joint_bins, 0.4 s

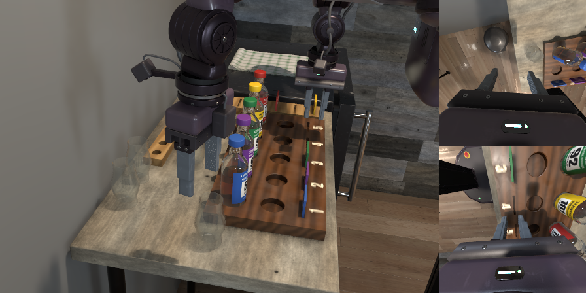R joints 106 38 -115 137 -70 -2 95, 302 -124 963, 0 0 -100, 100 1 0, 23. L joints 126 60 -127 100 -82 16 110, 473 353 1056, 0 0 -100, -27 -96 0, 66. Torso joints 781. Base. Camera 351 894 1414, 15 -86 -49, -98 -19 4

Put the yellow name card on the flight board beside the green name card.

144 199 104 142 119 120 71 54 128 128 128 128 127 128 128 152 127 128 128 128
